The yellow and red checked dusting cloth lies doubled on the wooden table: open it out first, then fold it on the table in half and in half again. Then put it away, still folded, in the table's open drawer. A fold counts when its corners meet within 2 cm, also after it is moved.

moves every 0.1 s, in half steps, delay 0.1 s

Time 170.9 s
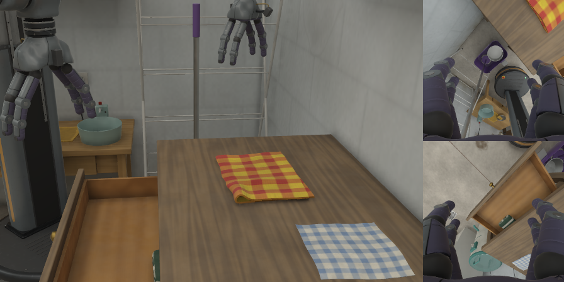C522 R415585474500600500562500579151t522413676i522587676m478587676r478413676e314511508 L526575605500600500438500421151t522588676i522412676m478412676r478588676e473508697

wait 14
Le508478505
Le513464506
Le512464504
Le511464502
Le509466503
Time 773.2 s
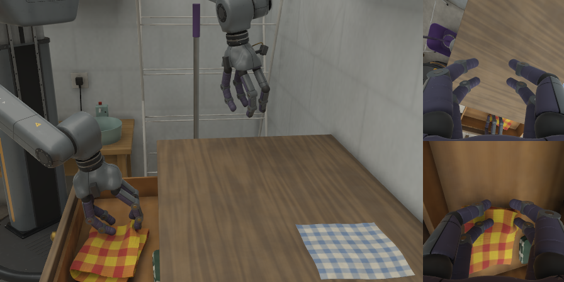C522 R440659489522597513597477510035t522487676i522541676m478553678r478491676e337547512 L526599547518598502552493415059t522539676i522461676m478461676r478539676e472518642

hold
Rm500497499
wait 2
Rm500510500
Rm500520500
Rm500519500
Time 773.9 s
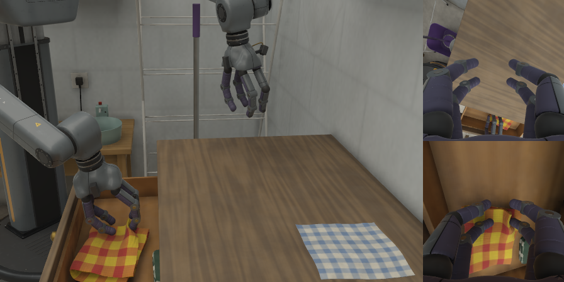C522 R441659489522597513597477510035t522487676i522541676m478548676r478491676e337547512 L526599547518598502552493415059t522539676i522461676m478461676r478539676e472518642

hold
hold
Rm500502500
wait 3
R500490500
R500478500499500503500
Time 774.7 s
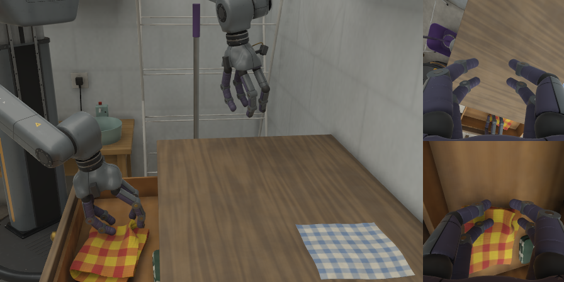C522 R441659489522597513597477510035t522487676i522541676m478564676r478491676e337547512 L526599547518598502552493415059t522539676i522461676m478461676r478539676e472518642

R506472498496500505500
R514472496494500506500
R521476496491500508500
R523484495489500509500
R515492497
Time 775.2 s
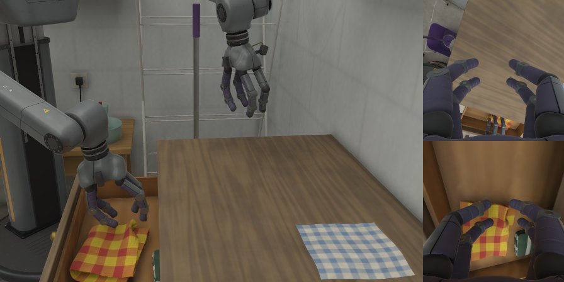C522 R443653488518598508598481511035t522487676i522541676m478564676r478491676e339543511 L526599547518598502552493415059t522539676i522461676m478461676r478539676e472518642

hold
hold
hold
Rt500503500i500503500m500480500r500492499
Rr500489500
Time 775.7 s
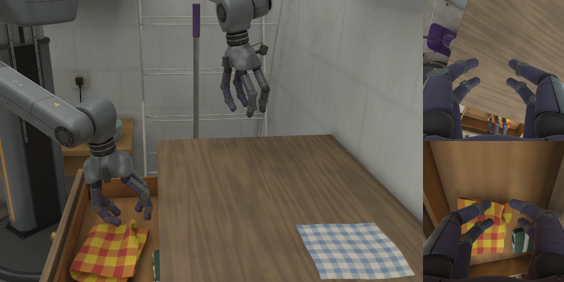C522 R445652488515599506598484511035t522487676i522541676m478564676r478491676e342543511 L526599547518598502552493415059t522539676i522461676m478461676r478539676e472518642

Ri500503500m500480500r500488501
Rm500485500r500486502
Rt500501500r500486502
Rr500486501
Rr500486500
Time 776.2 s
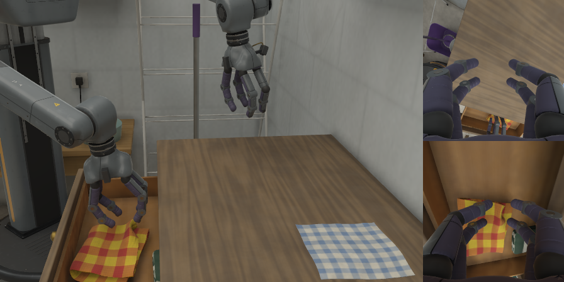C522 R445652488515599506598484511035t522490676i522544676m478538676r478473677e342543511 L526599547518598502552493415059t522539676i522461676m478461676r478539676e472518642

Rr500487500
Rr500486499
Rr500486499
Rr500488499
hold
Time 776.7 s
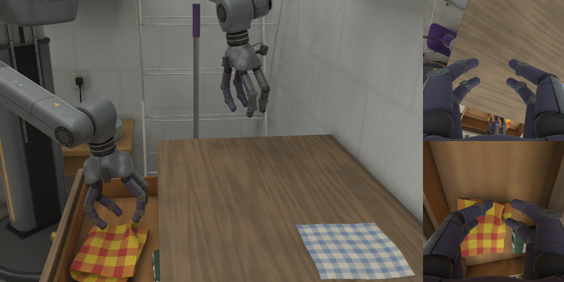C522 R445652488515599506598484511034t522491676i522544676m478535676r478453677e342543511 L526599547518598502552493415059t522539676i522461676m478461676r478539676e472518642

R502500499498502501500
R506502491496502500500
R511504484496500500500
R512506478497500502500
R512504478497500502500
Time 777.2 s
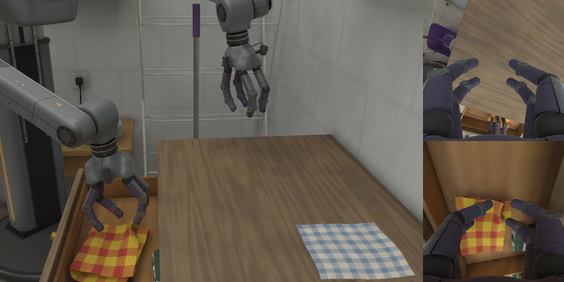C522 R446652486515599504598485511034t522491676i522544676m478535676r478446676e344543512 L526599547518598502552493415059t522539676i522461676m478461676r478539676e472518642

R509502487496500500500
hold
hold
hold
Rm500509500
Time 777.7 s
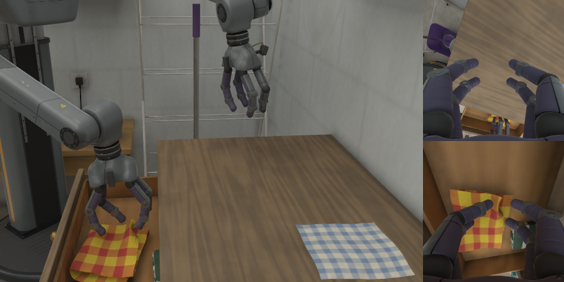C522 R448653483514599501598486511034t522491676i522544676m478535676r478446676e348543513 L526599547518598502552493415059t522539676i522461676m478461676r478539676e472518642

hold
hold
hold
hold
hold
hold
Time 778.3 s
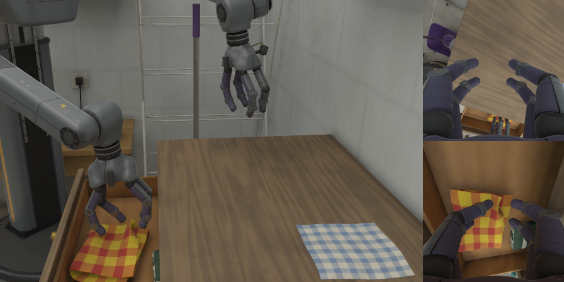C522 R448653483514599501598486511034t522491676i522544676m478544676r478446676e347543513 L526600547518598502552493415059t522539676i522461676m478461676r478539676e472518642

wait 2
R500506500
R500514500
R500518500
R499518498
R499516498
R500514500
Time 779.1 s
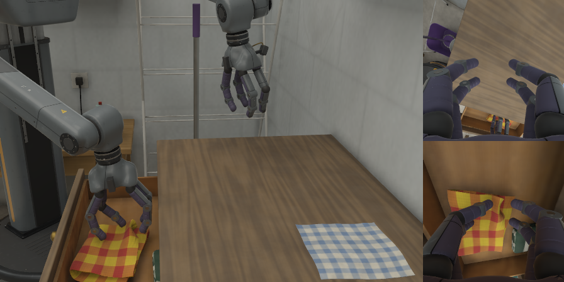C522 R448657483514599502598486511034t522491676i522544676m478544676r478446676e349545514 L526600547518598502552493415059t522539676i522461676m478461676r478539676e472518642

R500508500
hold
R500502500
hold
Ri500489500
Ri500492503
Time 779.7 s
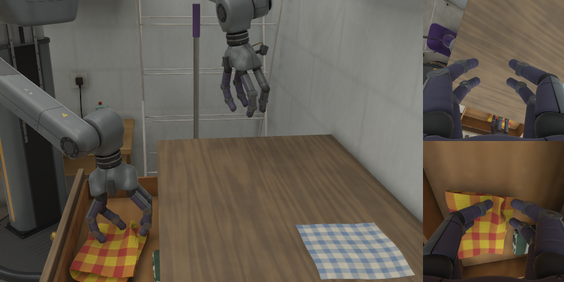C522 R448659483514599501598486511034t522491676i522544676m478544676r478445676e350546515 L526599547518598502552493415059t522539676i522461676m478461676r478539676e472518642

Ri500490502
Ri500489501
Ri500486500
Ri500486499
Ri500486499
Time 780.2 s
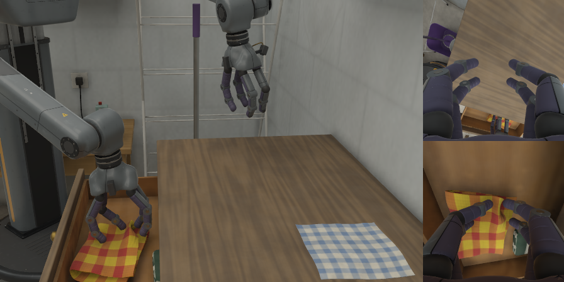C522 R448659483514599501598486511019t522491676i522529678m478544676r478445676e350545515 L526599547518598502552493415059t522539676i522461676m478461676r478539676e472518642

Ri500486498
Ri500487497
hold
hold
R498498497510498493500
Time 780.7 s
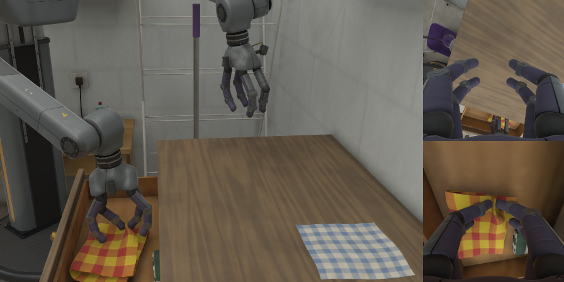C522 R448659483514599501598486511004t522490677i522513676m478544676r478445676e350545515 L526599547518598502552493415059t522539676i522461676m478461676r478539676e472518642

R496492493517498486500
R492492491521500484500
R495490492521498484500
R495492492522498486500
R495492492522498486500
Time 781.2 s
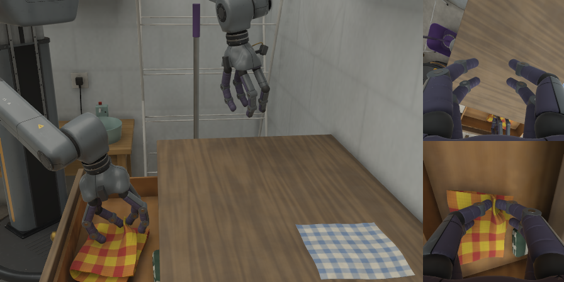C522 R447656482524596517596474509004t522489677i522512676m478544676r478446676e346548515 L526599547518598502552493415059t522539676i522461676m478461676r478539676e472518642

R495494492522498486500
R495494492520498487500
R497496495513500491500
hold
hold
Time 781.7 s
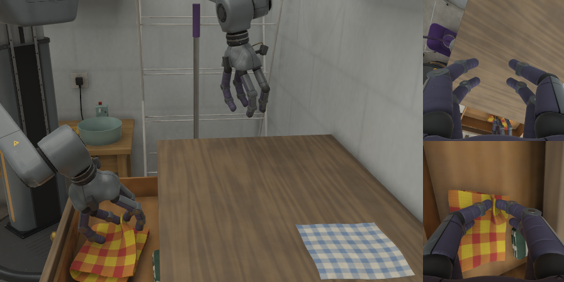C522 R446654480532589532593464505004t522489677i522512676m478544676r478447676e348551518 L526599547518598502552493415059t522539676i522461676m478461676r478539676e472518642

hold
Ri500508499
Ri500512501
Ri500513501
Ri500514502
Ri500514501
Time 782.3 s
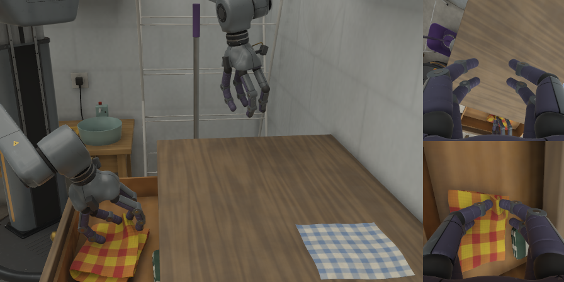C522 R446654480532589532593464505013t522490676i522522677m478544676r478446676e348551518 L526599547518598502552493415059t522539676i522461676m478461676r478539676e472518642

Ri500514501
Ri500514500
Ri500514500
Ri500513499
Ri500513499
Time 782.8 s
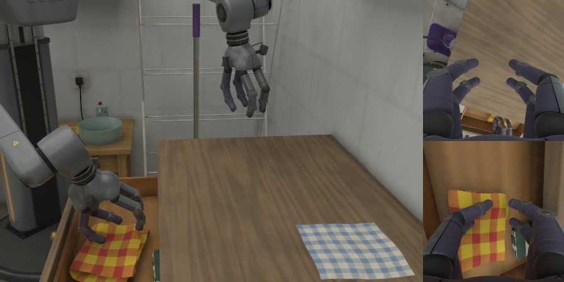C522 R446654480532589532593464505033t522490676i522542678m478544676r478446676e348551518 L526599547518598502552493415059t522539676i522461676m478461676r478539676e472518642

Ri500510499
Ri500506499
R500500500i500503499
R500492500
R501480502
